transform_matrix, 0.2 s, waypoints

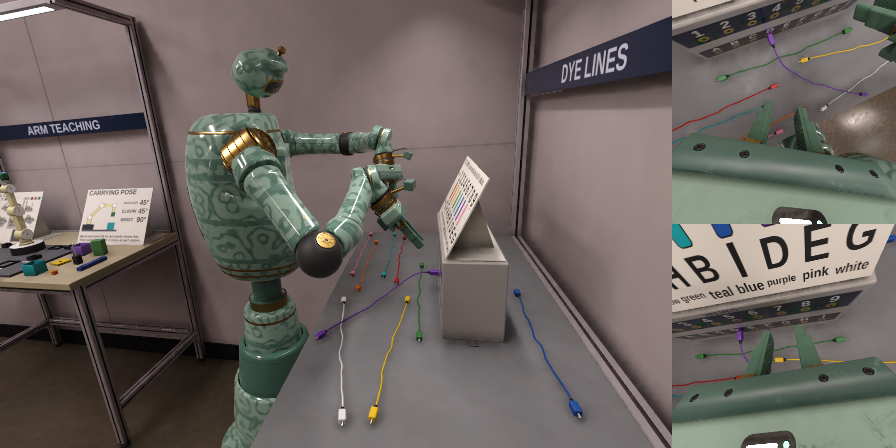R 445 -241 208, 60 -15 -78, -25 -97 -1, 30. L 428 -17 262, 6 -34 -94, -78 -60 17, 30. Base. Camera 182 -1105 528, 6 96 -28, 99 -8 -8
right matrix: 0.756 -0.252 0.604 0.445 -0.203 -0.968 -0.150 -0.241 0.623 -0.009 -0.783 0.208; gripper: 0.030
left matrix: 0.619 -0.783 0.060 0.428 -0.724 -0.599 -0.342 -0.017 0.304 0.168 -0.938 0.262; gripper: 0.030
base: 0.000 0.000 0.000

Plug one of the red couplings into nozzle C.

right matrix: 0.756 -0.253 0.604 0.445 -0.203 -0.967 -0.152 -0.241 0.623 -0.008 -0.783 0.208
left matrix: 0.484 -0.874 0.043 0.429 -0.793 -0.459 -0.401 -0.020 0.370 0.160 -0.915 0.225
base: 0.000 -0.001 0.000
